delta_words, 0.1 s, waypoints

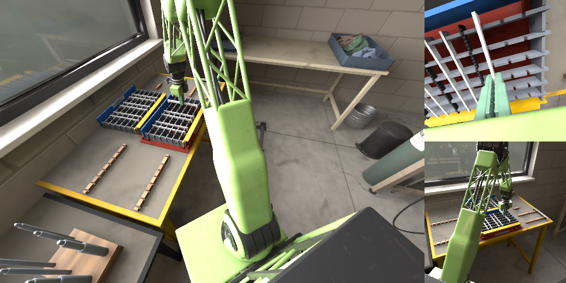R -176 556 765, 0 100 0, 28 0 96, 3. Base. Camera 627, 0 76 65, 100 0 0

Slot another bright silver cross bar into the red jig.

R down 4 tipaway 0 close 3 B500500500
